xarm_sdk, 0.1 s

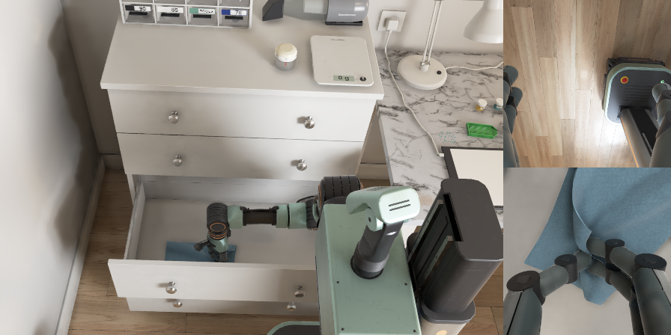R 382 -376 370, 0 0 -100, 55 -84 0, 0, tips 0 -5 142, 12 6 145, -12 7 145. L 410 362 854, 0 0 -100, 0 -100 0, 126, tips 0 75 145, 12 -74 147, -12 -74 147. Camera 332 583 2006, -3 -64 -77, -100 -1 4
right.set_servo_cartesian([382.4, -376.3, 370.0, 179.9, 0.0, 33.2])
right.set_gripper_position(0)
right.move_thumb(0.0, -4.5, 142.2)
right.move_index(11.5, 6.0, 145.0)
right.move_middle(-11.5, 6.6, 145.0)
left.set_servo_cartesian([410.0, 361.7, 853.5, -180.0, 0.1, 0.0])
left.set_gripper_position(850)
left.move_thumb(0.0, 75.1, 145.4)
left.move_index(11.5, -74.1, 146.5)
left.move_middle(-11.5, -74.1, 146.5)

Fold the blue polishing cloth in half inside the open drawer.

right.set_servo_cartesian([372.7, -374.5, 366.2, 180.0, -0.1, 33.2])
right.move_thumb(0.0, 5.4, 137.2)
right.move_index(11.5, -3.3, 140.8)
right.move_middle(-11.5, -2.1, 141.5)
left.set_servo_cartesian([410.2, 361.7, 853.5, -180.0, 0.0, 0.0])
